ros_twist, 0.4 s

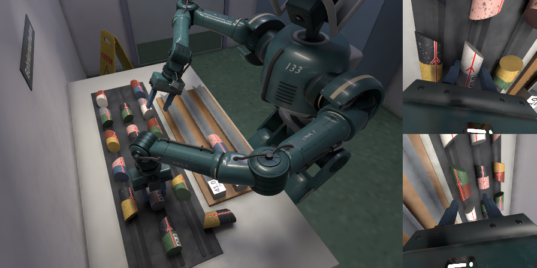R 470 -196 110, 48 1 -88, 88 1 48, 56. L 576 104 26, 1 0 -100, -100 0 -1, 42. Base. Camera 623 591 732, -27 -66 -70, -92 39 -1

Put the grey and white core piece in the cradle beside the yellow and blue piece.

right_twist: {linear: {x: 0.000, y: 0.000, z: 0.000}, angular: {x: 0.00, y: 0.00, z: 0.00}}
right_gripper: {position: 0.056}
left_twist: {linear: {x: 0.000, y: 0.000, z: 0.017}, angular: {x: 0.00, y: 0.00, z: 0.00}}
left_gripper: {position: 0.031}
cmd_vel: {linear: {x: 0.000, y: 0.000}, angular: {z: 0.000}}
